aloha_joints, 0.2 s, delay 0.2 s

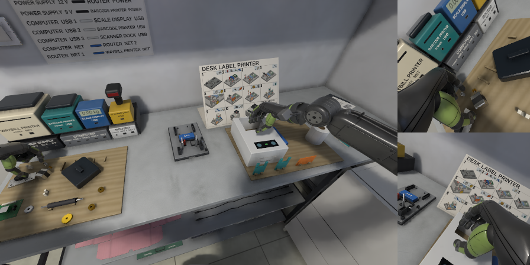R joints 67 59 -67 99 75 -41 22, 575 -215 972, 16 31 -94, 91 32 26, 30, tips 15 24 124, 21 69 126, 4 69 125, -12 70 122, -28 72 109. L joints 73 87 -88 71 117 -44 -39, 445 599 886, 0 0 -100, -98 19 0, 30, tips 15 -15 124, 15 -78 125, 7 -43 75, -10 -40 66, -21 -39 59. Torso joints 407. Base. Head 0 44. Camera 104 1 1380, 72 0 -69, 0 -100 0
[1.278, 1.513, -1.541, 1.242, 2.043, -0.767, -0.682, 0.31, 0.015, -0.015, 0.124, 0.015, -0.078, 0.125, 0.007, -0.043, 0.075, -0.010, -0.040, 0.066, -0.021, -0.039, 0.059, 1.174, 1.036, -1.171, 1.725, 1.305, -0.714, 0.384, 0.31, 0.015, 0.024, 0.124, 0.021, 0.069, 0.126, 0.004, 0.069, 0.125, -0.012, 0.070, 0.122, -0.028, 0.072, 0.109, 0.407, 0.000, 0.000, 0.000, 0.001, 0.760]

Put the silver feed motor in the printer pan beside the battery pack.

[1.274, 1.515, -1.542, 1.254, 2.035, -0.757, -0.667, 0.31, 0.015, -0.015, 0.124, 0.015, -0.078, 0.125, 0.007, -0.043, 0.074, -0.010, -0.040, 0.066, -0.021, -0.039, 0.059, 1.174, 1.036, -1.171, 1.725, 1.304, -0.714, 0.384, 0.31, 0.015, 0.024, 0.125, 0.021, 0.069, 0.126, 0.004, 0.069, 0.125, -0.012, 0.070, 0.122, -0.028, 0.072, 0.109, 0.407, 0.000, 0.000, 0.000, 0.003, 0.759]
